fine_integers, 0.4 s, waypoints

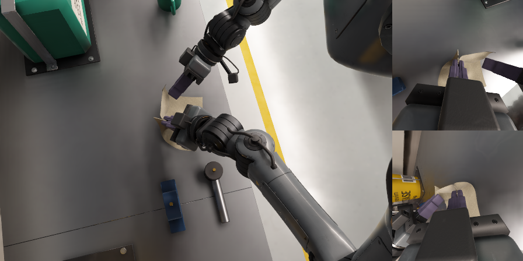R 283 -38 58, 58 51 -63, -4 -75 -65, 2. L 293 48 64, 60 -33 -73, -39 -92 10, 2. Base. Camera 228 302 875, -1 -28 -96, -100 -4 2
28274,-3848,5849,-23424,3311,-7323,206,29348,4781,6421,26769,-4899,10230,227,0,0,0

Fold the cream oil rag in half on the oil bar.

29215,-4777,6375,-23336,3493,-6904,536,30307,4573,6996,27493,-4487,10108,35,-5,14,1
